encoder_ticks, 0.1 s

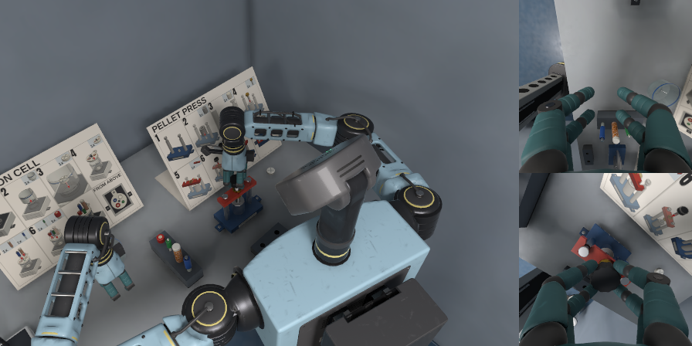R joints 83 15 -81 79 82 -96 99, 504 -21 168, 0 0 -100, 81 -59 0, 20, tips 19 -18 130, 19 18 130, -19 18 130, -19 -18 130. L joints 97 99 -90 130 -86 96 46, 331 380 202, 0 0 -100, 97 26 0, 30, tips 19 23 131, 19 -23 131, -19 -23 131, -19 23 131. Torso joints 752. Base. Camera -254 312 1165, 57 -31 -76, -48 -88 0
2993,2216,1127,2949,2980,956,3178,20,19,-18,130,19,18,130,-19,18,130,-19,-18,130,3150,3176,1028,3528,1065,3140,2572,30,19,23,131,19,-23,131,-19,-23,131,-19,23,131,752,0,0,2048

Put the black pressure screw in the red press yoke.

2982,2217,1144,2954,2966,949,3627,5,17,-1,123,22,-13,114,-16,-13,113,-16,13,113,3150,3177,1028,3528,1065,3140,2571,30,19,24,131,19,-23,131,-19,-23,131,-19,23,131,752,0,0,2048
